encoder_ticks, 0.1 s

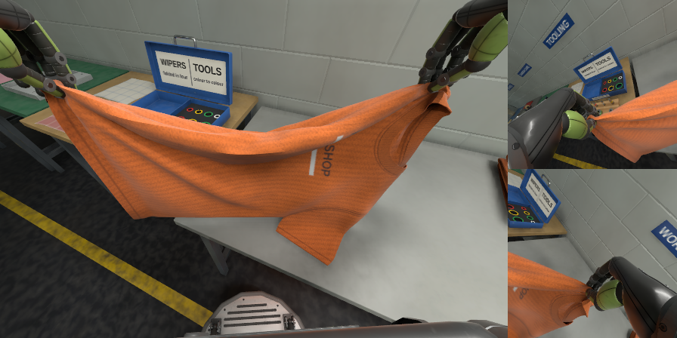R joints 108 67 -48 120 87 -108 47, 376 -300 1200, 17 -1 -99, 99 0 17, 0, tips 15 41 122, 20 57 126, 4 55 125, -13 50 122, -28 52 109. L joints 151 66 -99 122 96 -90 55, 374 260 1203, 18 0 -98, -98 -1 -18, 0, tips 12 -47 121, 22 -55 126, 2 -56 126, -12 -49 122, -28 -51 109. Torso joints 356. Base. Head -3 48. Camera 99 -4 1323, 67 -4 -74, -5 -100 0
3272,2816,1499,3410,3039,819,2585,0,15,41,122,20,57,126,4,55,125,-13,50,122,-28,52,109,3769,2804,919,3434,3145,1019,2677,0,12,-47,121,22,-55,126,2,-56,126,-12,-49,122,-28,-51,109,356,0,0,2048,2014,2594

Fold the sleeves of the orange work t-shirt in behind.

3270,2820,1500,3407,3039,821,2577,0,20,73,105,20,35,115,5,45,119,-13,49,122,-28,53,109,3769,2804,919,3434,3145,1019,2677,0,20,-76,104,19,-34,116,4,-44,120,-12,-50,122,-27,-51,109,356,0,0,2048,2013,2594
